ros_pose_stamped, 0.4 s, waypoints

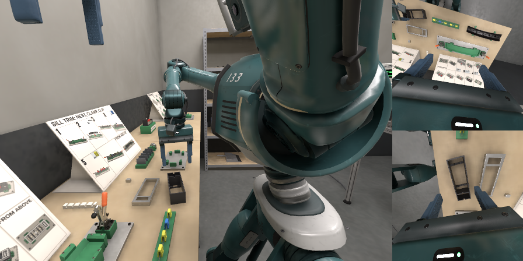R 279 -110 119, 0 0 -100, 97 23 0, 76. L 359 211 456, 0 0 -100, 0 100 0, 110. Base. Camera 193 468 386, 3 -96 -27, -100 -2 -2
right_pose: {position: {x: 0.2794, y: -0.1099, z: 0.1194}, orientation: {x: -0.619, y: -0.785, z: -0.001, w: 0.000}}
right_gripper: {position: 0.0760}
left_pose: {position: {x: 0.3594, y: 0.2111, z: 0.4561}, orientation: {x: -0.001, y: 1.000, z: 0.000, w: 0.000}}
left_gripper: {position: 0.1100}
base: {forward: 0.0000, left: 0.0000, turn_left: 0.000}

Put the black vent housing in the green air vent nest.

right_pose: {position: {x: 0.2889, y: -0.1061, z: 0.0292}, orientation: {x: -0.619, y: -0.785, z: -0.001, w: 0.000}}
right_gripper: {position: 0.0700}
